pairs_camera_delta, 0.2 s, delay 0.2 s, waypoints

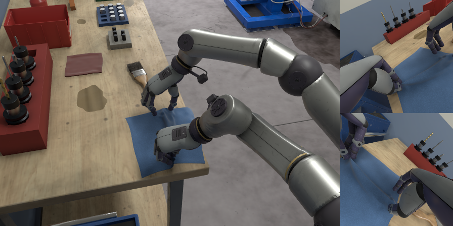R -25 -14 987, 0 69 73, -96 20 -19, 39, tips 17 24 137, 25 79 138, 6 79 137, -14 79 134. L 0 113 858, -6 58 82, 100 2 6, 0, tips 17 -43 138, 23 -57 139, 5 -55 138, -12 -53 134. Camera 1607, 1 -72 -69

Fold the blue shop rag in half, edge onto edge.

R: position x=-5 y=+10 z=+7 rotation rx=-0.2 ry=-0.2 rz=+0.2 grip=+1 thumb thumb_x=+0 thumb_y=+0 thumb_z=+0 index index_x=+0 index_y=+1 index_z=+0 middle middle_x=+0 middle_y=+0 middle_z=+1 ring ring_x=+0 ring_y=+0 ring_z=+0 | L: position x=+0 y=-1 z=-1 rotation rx=-0.1 ry=-0.2 rz=+0.1 thumb thumb_x=+2 thumb_y=-23 thumb_z=-9 index index_x=-1 index_y=+15 index_z=-6 middle middle_x=+0 middle_y=+6 middle_z=-3 ring ring_x=+0 ring_y=+0 ring_z=+0
